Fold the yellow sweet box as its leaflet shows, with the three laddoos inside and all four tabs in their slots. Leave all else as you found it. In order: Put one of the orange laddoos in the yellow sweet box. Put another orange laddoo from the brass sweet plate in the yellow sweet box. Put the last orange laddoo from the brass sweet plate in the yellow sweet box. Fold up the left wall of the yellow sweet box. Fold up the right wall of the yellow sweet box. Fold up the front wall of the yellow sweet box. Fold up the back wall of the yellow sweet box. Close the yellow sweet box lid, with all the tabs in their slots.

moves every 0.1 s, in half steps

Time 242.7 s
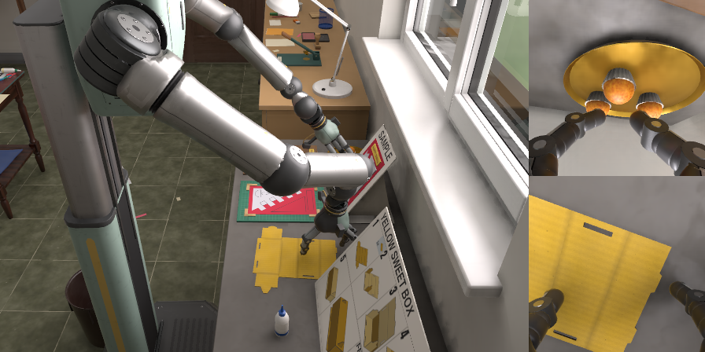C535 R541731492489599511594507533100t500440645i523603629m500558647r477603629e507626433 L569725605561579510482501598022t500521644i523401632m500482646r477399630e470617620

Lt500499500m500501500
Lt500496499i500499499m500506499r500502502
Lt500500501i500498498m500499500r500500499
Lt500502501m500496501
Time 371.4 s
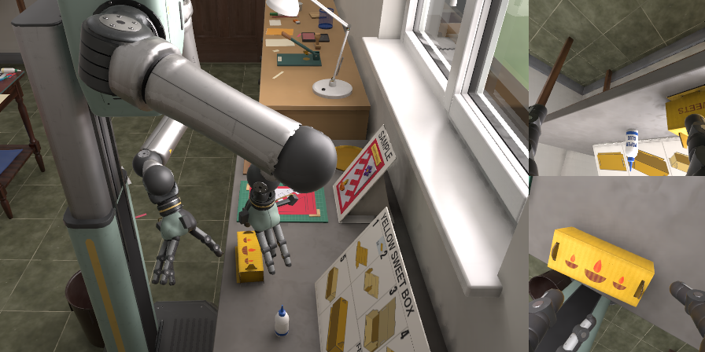C535 R496706473494598519550520416101t500440645i523602629m500558647r477602629e513596397 L455719465537581455572506569126t500575645i523397629m500426647r477397629e446655573

R494472482 L494476523
L496492507
R497500500
hold
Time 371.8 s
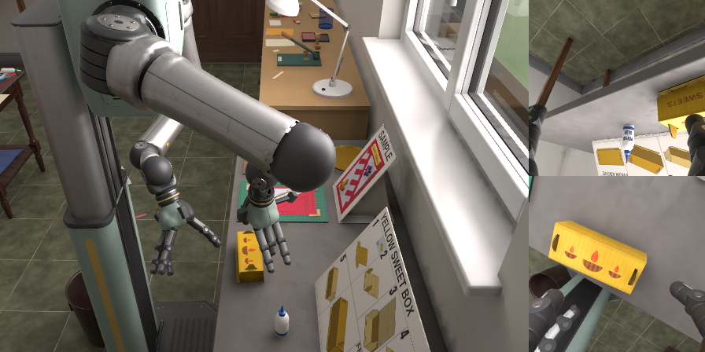C535 R496702470493598519550520416101t500440645i523602629m500558647r477602629e513593394 L454716468537581455572506569126t500575645i523397629m500426647r477397629e446655575

hold
hold
hold
hold
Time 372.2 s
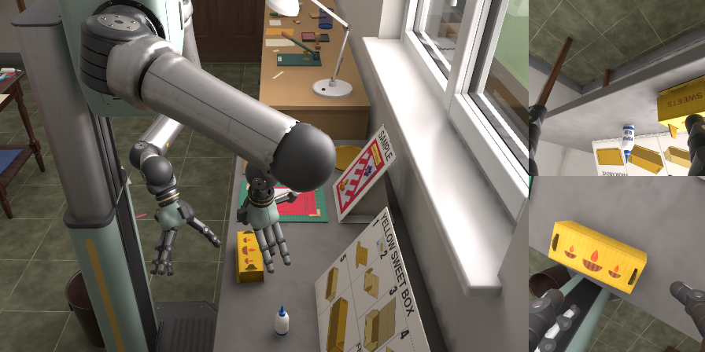C535 R496702470493598519550520416101t500440645i523602629m500558647r477602629e513593394 L454716468537581455572506569126t500575645i523397629m500426647r477397629e446655575

hold
hold
hold
hold
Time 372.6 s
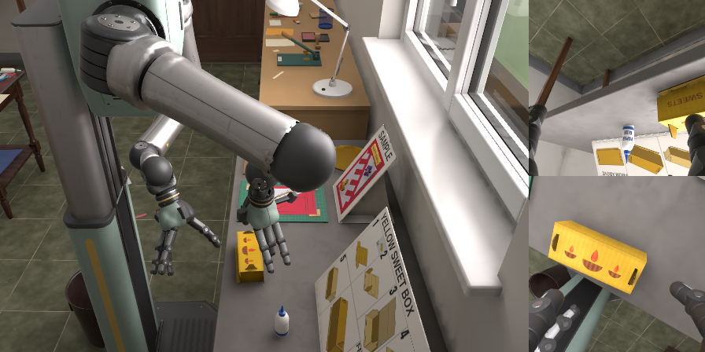C535 R496702470493598519550520416101t500440645i523602629m500558647r477602629e513593394 L454716468537581455572506569126t500575645i523397629m500426647r477397629e446655575

done
